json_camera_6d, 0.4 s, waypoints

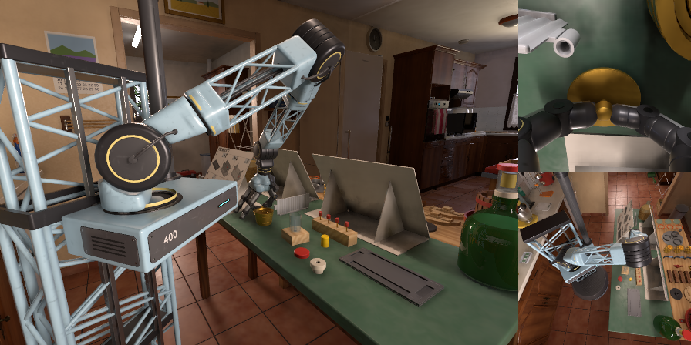R 8 166 1127, -7 94 35, -84 13 -52, 10, tips 0 -19 157, 30 112 167, 0 15 158, -30 111 168. Base. Camera 1210, -3 -98 -21
{"arm": {"position": [0.008, 0.166, 1.127], "rotation": [0.532, 0.327, -0.781, -0.844, 0.130, -0.520], "gripper": 0.010, "thumb": [0.000, -0.019, 0.157], "index": [0.030, 0.112, 0.167], "middle": [0.000, 0.015, 0.158], "ring": [-0.030, 0.111, 0.168]}, "base": [0.000, 0.000, 0.000]}

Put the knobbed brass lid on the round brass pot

{"arm": {"position": [0.007, 0.137, 1.119], "rotation": [0.532, 0.327, -0.781, -0.844, 0.131, -0.520], "gripper": 0.000, "thumb": [0.000, -0.006, 0.150], "index": [0.030, 0.104, 0.172], "middle": [0.000, -0.006, 0.146], "ring": [-0.030, 0.104, 0.173]}, "base": [0.000, 0.000, 0.000]}
